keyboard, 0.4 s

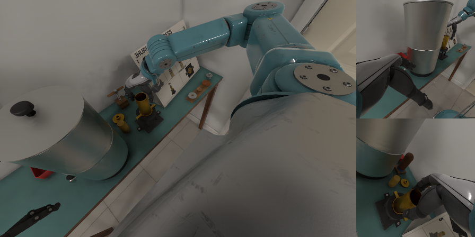R -149 393 343, 1 100 0, -98 1 20, 64, tips 15 7 124, 22 86 126, 4 86 125. L -307 416 -74, 58 74 33, 50 0 -87, 96, tips 15 12 123, 21 -106 124, 4 -106 125. Base. Camera 568, 0 85 53, 100 0 0

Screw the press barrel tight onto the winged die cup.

R> w2 q34 x1
